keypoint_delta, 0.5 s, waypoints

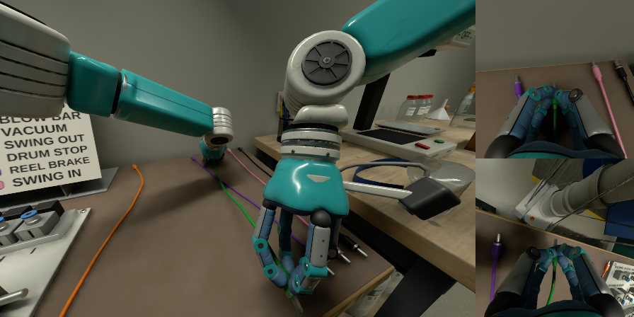R 60 188 101, -12 89 -44, -99 -14 1, 3, tips 0 -3 121, 6 0 123, 0 14 121, -13 0 121. L -96 229 523, -24 65 73, 53 -54 65, 3, tips 0 3 121, 7 0 123, 0 -13 121, -13 0 122. Base. Head 0 25. Camera 249, 0 43 91, 100 0 0

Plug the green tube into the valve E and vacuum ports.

R507468501489506518498506518t500512491i479500484m501482489r517501490 L500437490502524477511519480t500492495i484500490m500512494r512500493 B500500500
